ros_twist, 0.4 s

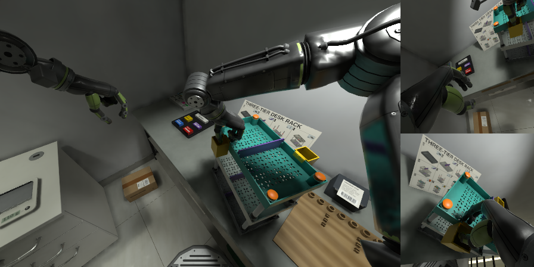R 440 -91 350, -6 -2 -100, 31 -95 0, 27, tips 15 26 124, 24 68 125, 6 68 125, -10 40 66, -21 39 60. L 452 271 437, 0 0 -100, -77 64 0, 26, tips 15 -26 124, 24 -67 125, 6 -67 125, -10 -41 66, -21 -39 59. Base. Head 0 43. Camera 106 2 688, 73 0 -68, 0 -100 0

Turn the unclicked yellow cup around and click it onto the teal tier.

right_twist: {linear: {x: 0.000, y: 0.000, z: 0.000}, angular: {x: 0.00, y: 0.00, z: 0.00}}
right_gripper: {position: 0.013}
right_thumb: {thumb_x: 0.000, thumb_y: 0.017, thumb_z: 0.000}
right_index: {index_x: 0.000, index_y: -0.024, index_z: 0.000}
right_middle: {middle_x: 0.000, middle_y: -0.023, middle_z: 0.000}
right_ring: {ring_x: 0.000, ring_y: 0.000, ring_z: 0.000}
right_little: {little_x: 0.000, little_y: 0.000, little_z: 0.000}
left_twist: {linear: {x: 0.000, y: 0.000, z: 0.000}, angular: {x: 0.00, y: 0.00, z: 0.00}}
left_gripper: {position: 0.027}
left_thumb: {thumb_x: 0.000, thumb_y: 0.000, thumb_z: 0.000}
left_index: {index_x: 0.000, index_y: 0.000, index_z: 0.000}
left_middle: {middle_x: 0.000, middle_y: 0.000, middle_z: 0.000}
left_ring: {ring_x: 0.000, ring_y: 0.000, ring_z: 0.000}
left_little: {little_x: 0.000, little_y: 0.000, little_z: 0.000}
cmd_vel: {linear: {x: 0.000, y: 0.000}, angular: {z: 0.000}}
head: {pan: 0.00, tilt: 0.00}
